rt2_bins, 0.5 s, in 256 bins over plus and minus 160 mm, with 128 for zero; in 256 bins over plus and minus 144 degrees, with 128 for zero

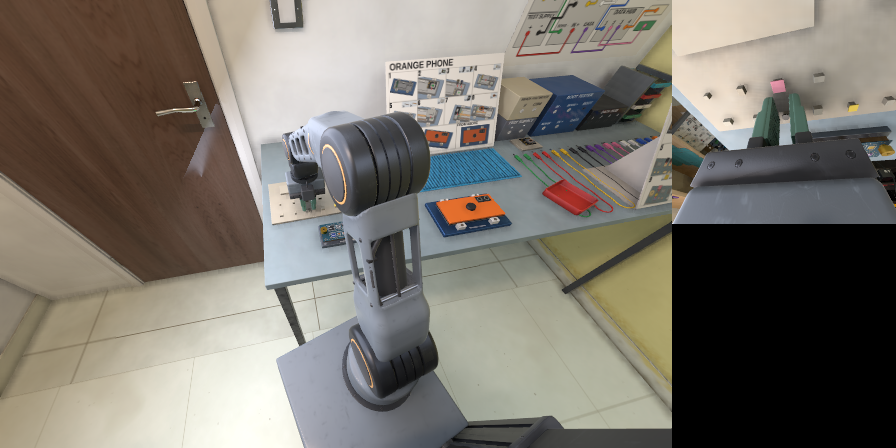R 493 -29 27, 0 0 -100, -24 -97 0, 16. Base. Head -27 51. Camera 8 131 545, 56 -29 -77, -46 -89 0

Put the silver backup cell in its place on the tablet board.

0 128 128 128 128 128 128 231 128 128 128 128 128
